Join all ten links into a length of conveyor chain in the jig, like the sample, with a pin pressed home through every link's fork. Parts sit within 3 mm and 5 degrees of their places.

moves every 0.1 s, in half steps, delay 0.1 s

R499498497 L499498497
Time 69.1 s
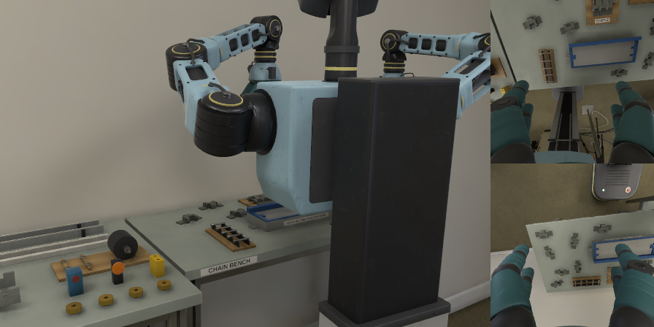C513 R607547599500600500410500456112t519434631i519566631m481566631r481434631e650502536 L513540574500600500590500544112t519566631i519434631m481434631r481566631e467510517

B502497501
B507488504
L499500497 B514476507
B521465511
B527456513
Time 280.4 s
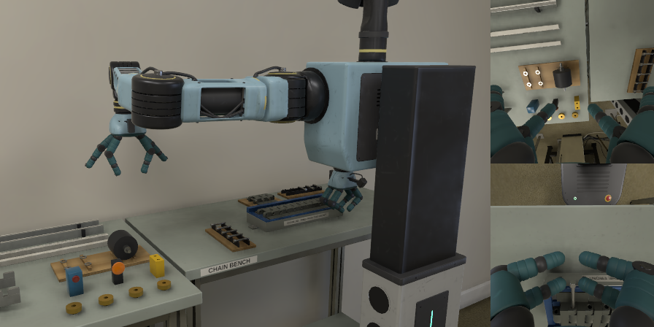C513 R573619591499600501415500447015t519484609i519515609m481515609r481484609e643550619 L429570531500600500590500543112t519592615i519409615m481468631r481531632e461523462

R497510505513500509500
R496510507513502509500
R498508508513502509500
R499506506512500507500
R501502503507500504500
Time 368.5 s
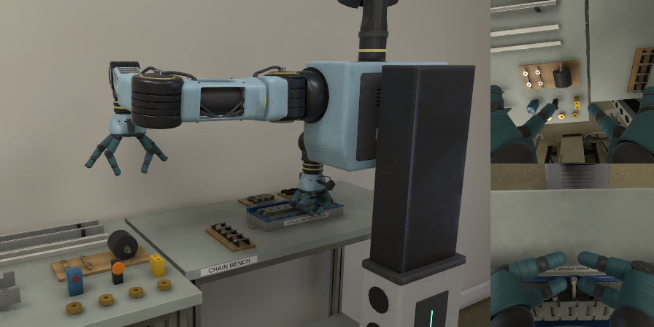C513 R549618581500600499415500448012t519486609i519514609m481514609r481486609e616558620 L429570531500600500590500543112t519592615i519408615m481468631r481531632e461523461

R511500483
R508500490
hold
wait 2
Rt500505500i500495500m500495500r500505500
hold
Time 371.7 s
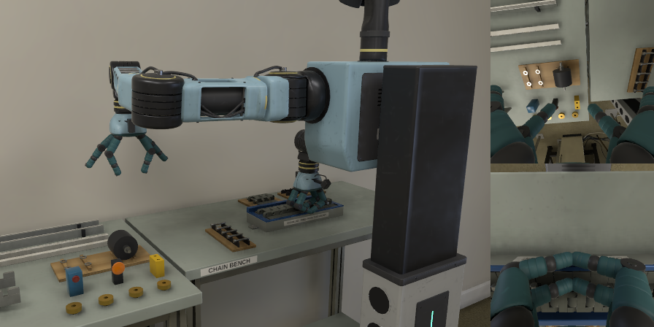C513 R546618586500600500415500447000t519495608i519505609m481505608r481495608e614557620 L429569530500600500590500543112t519592615i519408615m481468631r481531632e461523462

hold
R497500510
R499500506
R501502503
R503502499
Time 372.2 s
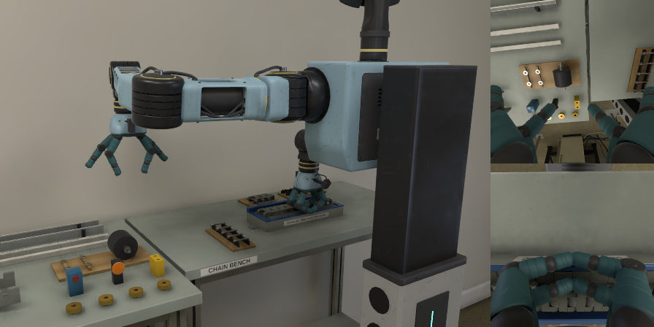C513 R546618586500600500415500447000t519495608i519505609m481505608r481495608e614557620 L429569530500600500590500543112t519592615i519408615m481468631r481531632e461523462

R506500494
R509496491
R510496490
R511494488
R509494487
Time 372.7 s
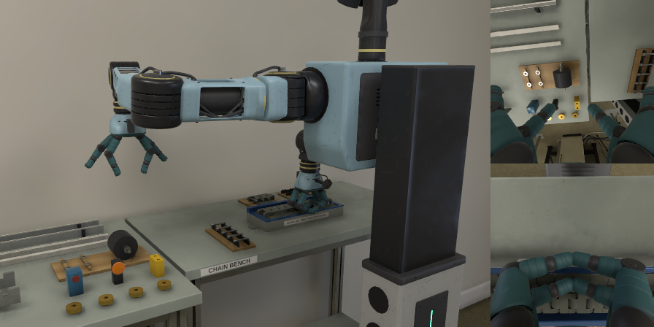C513 R547618585500600500415500447000t519495608i519505609m481505608r481495608e615557620 L429570531500600500590500543112t519592615i519408615m481468631r481531632e461523462

R508496490
hold
hold
hold
R503496499i500487488m500487489r500512489
R504492497t500503497i500493493m500493494r500506494
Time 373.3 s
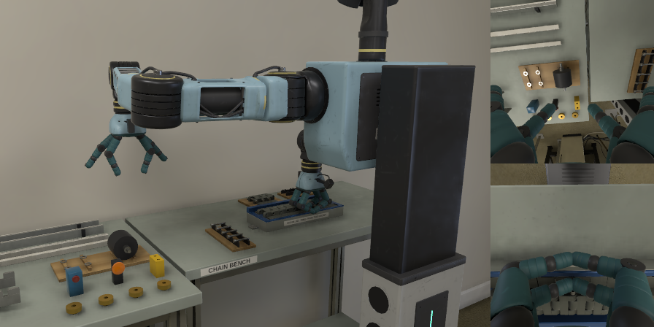C513 R548617583500600500415500447000t519495608i519505609m481505608r481495608e615557620 L429570531500600500590500543112t519592615i519408615m481468631r481531632e461523462

R504484497t500495500i500504499m500504499r500496499
R505476496500502500500t500490501i500510500m500510501r500490501
R501464494500512500500
R497458494502524501500i500507501e485488506
R486458492502536501500
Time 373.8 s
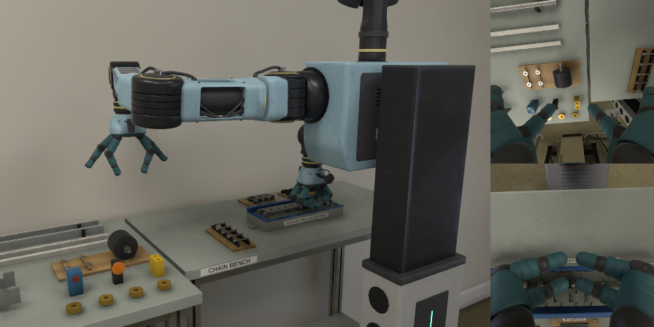C513 R548613582500600500413500450011t519486609i519513608m481513609r481487609e615556620 L429570531500600500590500543112t519592615i519408615m481468631r481531632e461523461

R474462493502542501500
R463470493500546500500
R456478497500546500500
R454486497502546501500
R453490499502546501500
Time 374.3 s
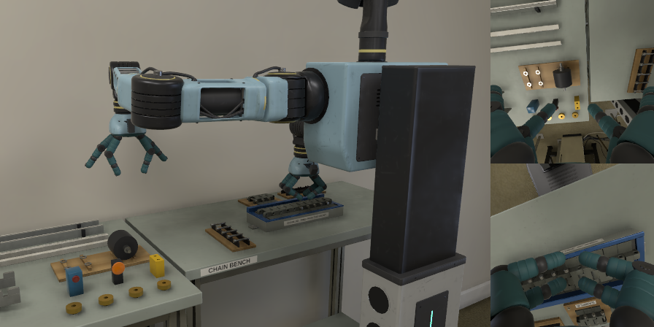C513 R541606581500600500402500480014t519485609i519515609m481515609r481485609e608556619 L429570531500600500590500543112t519592615i519408615m481468631r481531632e461523462

R451494498502546501500
R451496498502548501500
R450498500504548502500
R450498500504546502500
R452500501502546501500
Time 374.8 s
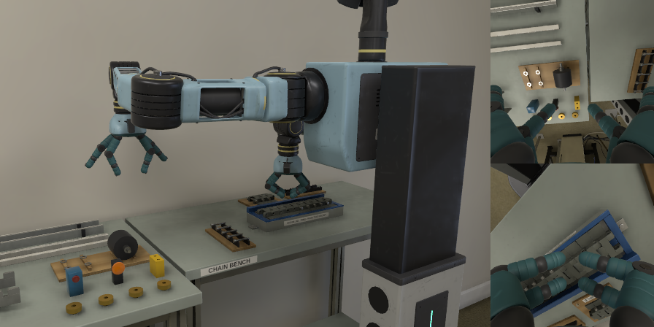C513 R530605581501600502401501515014t519485609i519515609m481515609r481485609e598558615 L429570531500600500590500543112t519592615i519408615m481468631r481531632e461523462

R452502501502546501500
R452504501502546501500
R450504500504546502500
R451504498504546502500
R451506498502546501500
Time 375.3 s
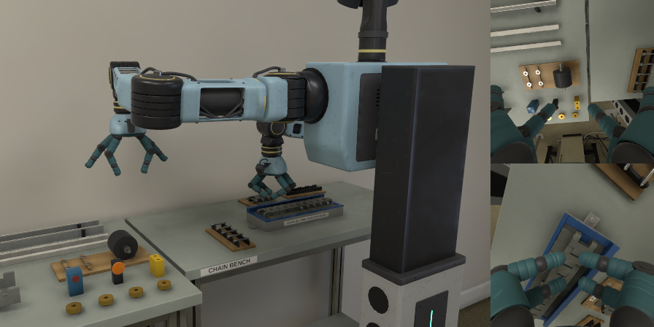C513 R518606582502600503412501548014t519485609i519515609m481515609r481485609e588559610 L429570531500600500590500543112t519592615i519408615m481468631r481531632e461523462

R453506499502546501500
R452508501502546501500
R454510500502546501500
R455512498502544501500
R462514498502540501500
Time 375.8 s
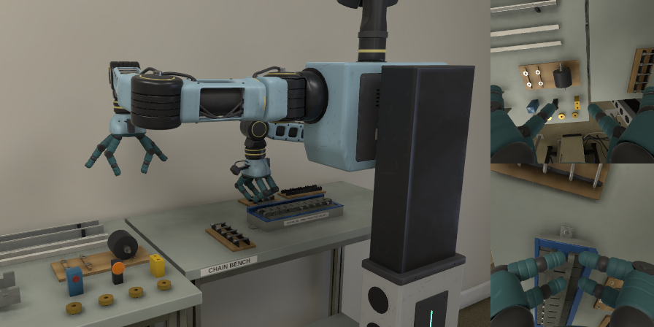C513 R508607582504600503432501573014t519485609i519515609m481515609r481485609e579559603 L429570531500600500590500543112t519592615i519408615m481468631r481531632e461523461

R470514500504532502500
R482512499501524503500
R491510500501514503500
R498506499501508503500
hold
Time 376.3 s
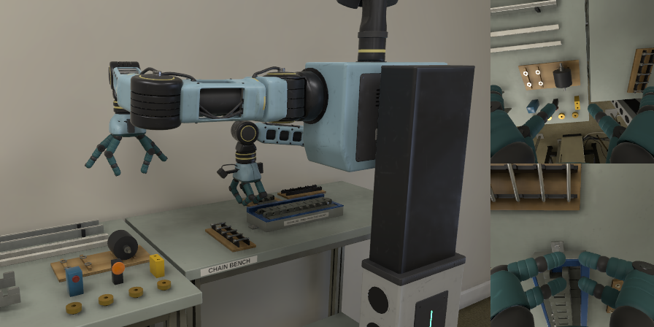C513 R502610581505600502451500587014t519485609i519515609m481515609r481485609e574559598 L429570531500600500590500543112t519592615i519408615m481468631r481531632e461523461

hold
R503500499500500500500
Re496492503
hold
R504498502
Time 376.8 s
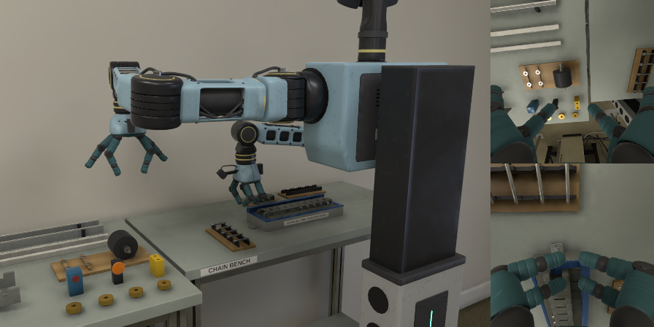C513 R502611581504600503451500587014t519485609i519515609m481515609r481485609e574559597 L429570531500600500590500543112t519592615i519408615m481468631r481531632e461523461

hold
B500501500
B500507500
B500519500
B500532500
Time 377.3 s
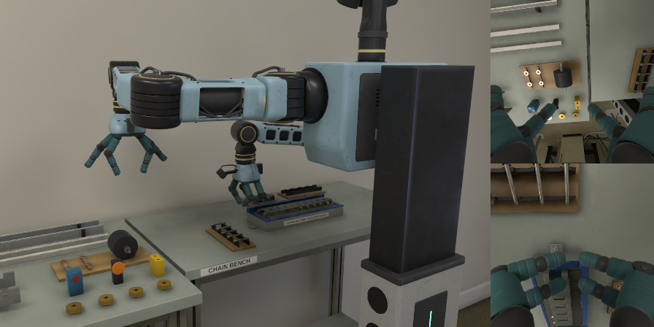C513 R501611581504600502451500587014t519485609i519515609m481515609r481485609e573558598 L428569530500600500590500543112t519592615i519408615m481468631r481531632e460523461

B500542500
B500547500
B500547500
B500541500
B500531500
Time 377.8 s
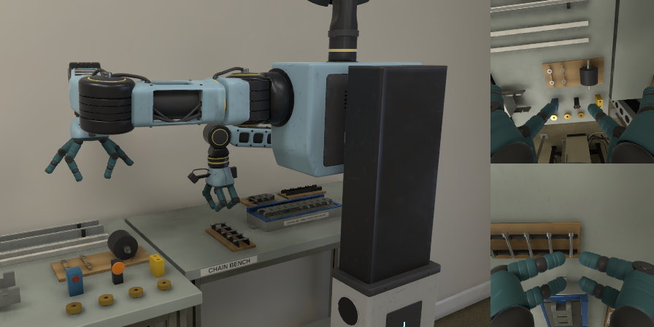C513 R481611569505600503451500587014t519485609i519515609m481515609r481485609e556558587 L408570518500600500590500544112t519592615i519408615m481468631r481531632e443523450

B500518500
hold
hold
hold
hold
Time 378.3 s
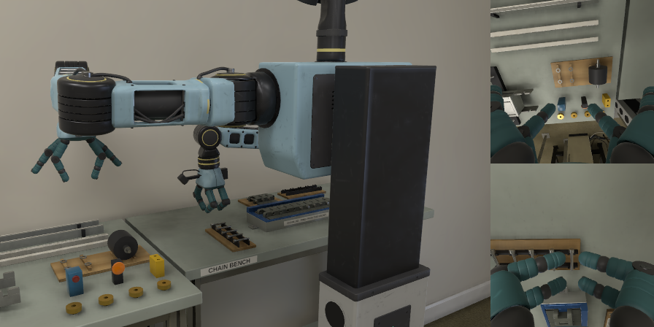C513 R477611566504600502451500587014t519485609i519515609m481515609r481485609e549559583 L404569515500600500590500543112t519592615i519408615m481468631r481531632e435523446

hold
hold
hold
hold
R504506500
